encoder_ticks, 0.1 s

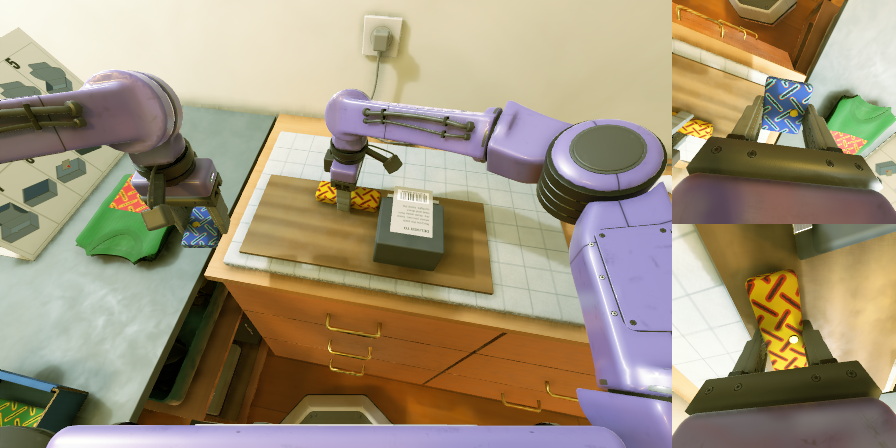R joints 102 11 67 71 -45 -90 6, 566 -24 48, 0 0 -100, -97 25 0, 49. L joints 146 53 45 123 -34 -93 82, 411 215 162, 0 0 -100, 0 100 0, 54. Torso joints 706. Base. Head 0 55. Camera 123 0 571, 57 0 -82, 0 -100 0
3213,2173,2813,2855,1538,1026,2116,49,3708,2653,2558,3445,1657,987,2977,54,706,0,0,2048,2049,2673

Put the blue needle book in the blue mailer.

3251,2176,2841,2848,1586,962,2135,38,3710,2653,2559,3444,1660,985,2977,43,705,0,0,2048,2049,2673
